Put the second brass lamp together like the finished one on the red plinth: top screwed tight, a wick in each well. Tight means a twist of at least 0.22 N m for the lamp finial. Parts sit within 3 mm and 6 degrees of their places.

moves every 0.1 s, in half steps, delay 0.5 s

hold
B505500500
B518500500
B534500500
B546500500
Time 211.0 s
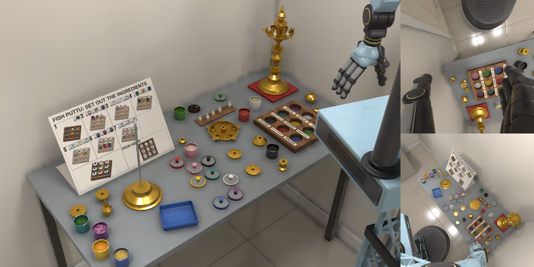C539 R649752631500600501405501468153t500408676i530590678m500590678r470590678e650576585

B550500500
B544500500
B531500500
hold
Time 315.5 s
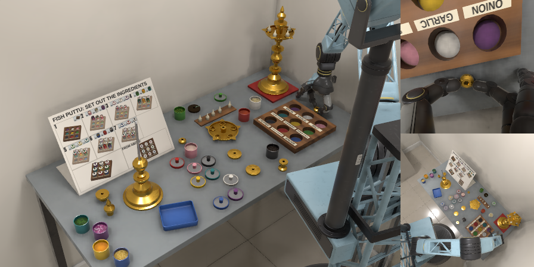C539 R628816685500600500462500593023t500475659i530610668m500521660r470610668e633658612

R431414457500496500500r500495502
R431418457498496500500i500497501r500496502
R429420456498496500500
R425424454498494500500
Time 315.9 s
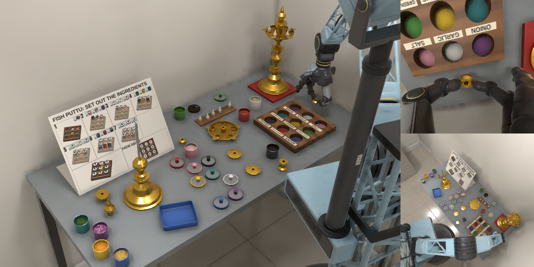C539 R621801681500600500461500592023t500475659i530600674m500521660r470601674e630647602

R426424452498492502500
R424428450498490502500
R422432449498490500500
R420436445498490500500
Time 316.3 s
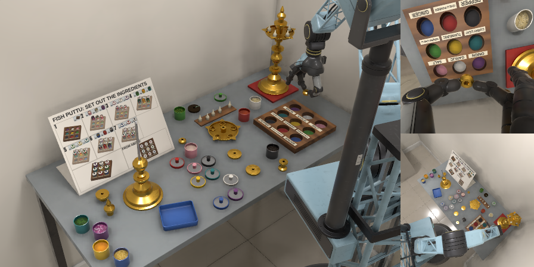C539 R607784672500600501459500591023t500475659i530595676m500521660r470595676e623636589

R417440445498490500500
R417444445498488500500
R415446442498486500500
R413452440500484502500
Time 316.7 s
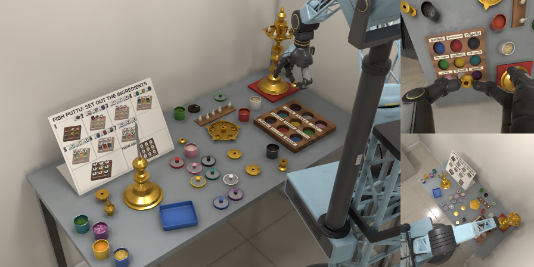C539 R592769662500600501453500588023t500475659i530595676m500521660r470594677e619628575

R413456438500484502500
R412460436498484500500
R412464436498482500500
R410470436498480500500
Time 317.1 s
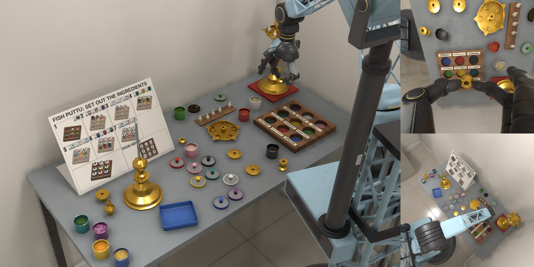C539 R574757650501600500446500584023t500475659i530595676m500521660r470594677e616623564

R410474434498480502500
R408480433500480502500
R410484432500480502500
R410486430500478500500
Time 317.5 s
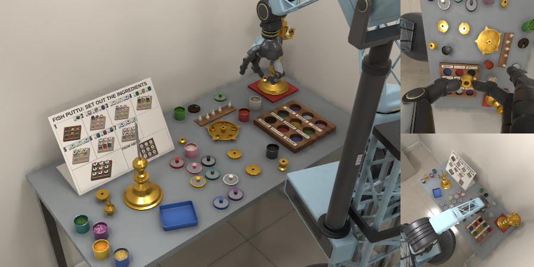C539 R556749637500600500436500577023t500475659i530595676m500521660r470594677e613621556

R408488431498478500500
R406488431498478500500
R408486431500478502500
R410486430500478502500
